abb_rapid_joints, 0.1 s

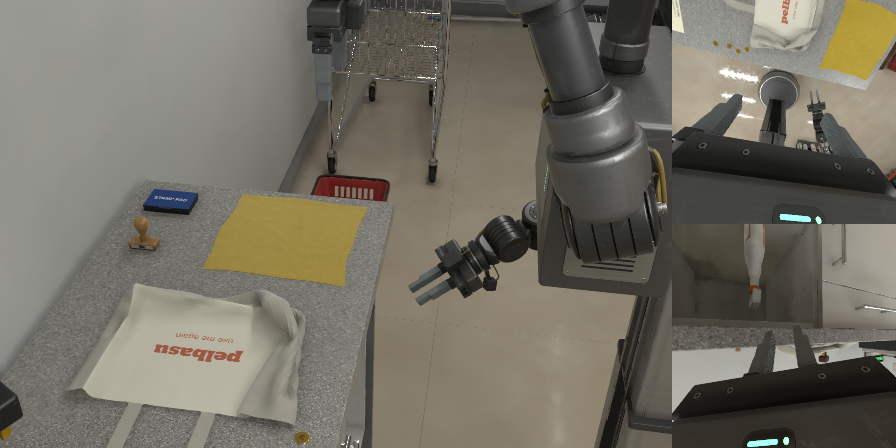R joints -31 29 -28 116 10 -17 -2, 326 -194 892, 79 36 -50, -50 85 -19, 26. L joints 161 -5 -139 92 -25 68 -163, 456 36 1465, 0 0 -100, 0 -100 0, 110. Torso joints 920. Camera 239 1149 1969, 16 -81 -56, -98 -18 -1
T_ROB_R: MoveAbsJ [-31.0,29.1,-28.3,116.2,9.6,-16.7,-1.6], vmax, fine, tool0;
T_ROB_R: g_MoveTo 25.5;
T_ROB_L: MoveAbsJ [160.6,-4.7,-139.5,92.2,-25.0,68.1,-163.4], vmax, fine, tool0;
T_ROB_L: g_MoveTo 110.0;
Set_torso [919.8];

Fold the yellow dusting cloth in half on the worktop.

T_ROB_R: MoveAbsJ [-26.1,32.5,-29.1,120.5,5.7,-24.3,-6.1], vmax, fine, tool0;
